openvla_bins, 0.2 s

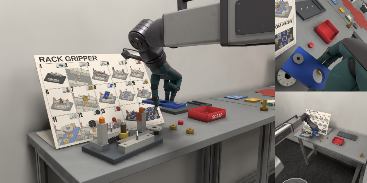R 82 30 815, 1 99 15, 67 -12 74, 50, tips 15 15 122, 23 80 123, 6 80 123, -8 28 64, -17 31 57. Camera 280, -1 -99 -16

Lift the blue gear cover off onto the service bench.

154 138 150 128 128 128 96 128 128 128 128 128 128 128 128 128 128 128 128 128 128 128
